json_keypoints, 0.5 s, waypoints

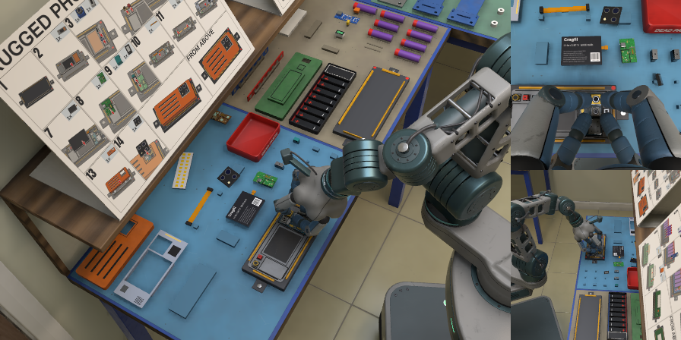R 491 -74 57, 45 -21 -87, -85 -39 -35, 23, tips 0 -20 157, 21 0 158, 0 21 158, -21 0 158. Base. Camera 434 551 1061, 12 -58 -81, -99 -10 -8
{"arm": {"points": [436.9, -48.9, 160.9, 509.5, -65.7, 64.4, 473.1, -82.3, 49.4], "thumb": [0.0, -20.4, 157.1], "index": [21.2, 0.0, 157.7], "middle": [0.0, 21.4, 157.6], "ring": [-21.5, 0.0, 157.6]}, "base": [0.0, 0.0, 0.000]}

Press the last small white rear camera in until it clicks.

{"arm": {"points": [437.5, -48.7, 168.9, 517.0, -62.5, 75.3, 466.7, -85.4, 54.6], "thumb": [0.0, -28.9, 157.1], "index": [28.6, 0.0, 158.0], "middle": [0.0, 29.3, 157.3], "ring": [-29.1, 0.0, 157.3]}}
